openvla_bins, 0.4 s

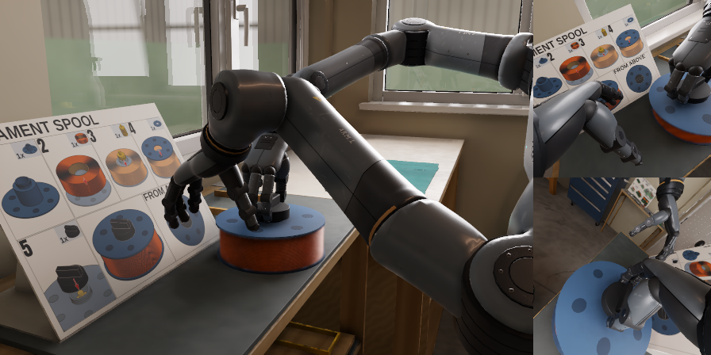R 7 56 911, 0 97 23, -41 21 -89, 61, tips 17 5 124, 27 82 124, 6 82 124, -13 42 57. L -72 57 748, 17 86 47, 84 12 -53, 96, tips 17 13 122, 29 -106 123, 6 -107 125, -18 -107 121. Camera 361, -1 -97 -23

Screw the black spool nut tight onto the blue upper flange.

128 127 128 129 162 136 121 128 128 128 128 128 128 128 128 128 128 128 128 128 128 128 128 128 128 255 128 128 128 128 128 128 128 128 128 128 128 128
